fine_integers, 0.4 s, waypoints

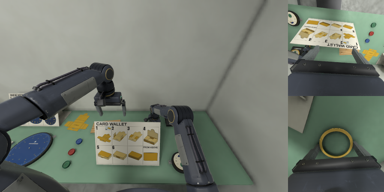R 610 -86 865, 1 0 -100, 81 58 0, 110. L 415 162 1243, 0 0 -100, 0 100 0, 110. Base. Camera 61 1 1621, 80 0 -60, 0 -100 0
61032,-8624,86491,14328,27887,-20,11000,41522,16244,124320,-5,-31402,13,11000,0,0,0

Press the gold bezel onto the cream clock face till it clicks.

60904,-8408,86528,14330,27886,-13,7000,41529,16229,124321,-6,-31405,7,11000,2,-4,1
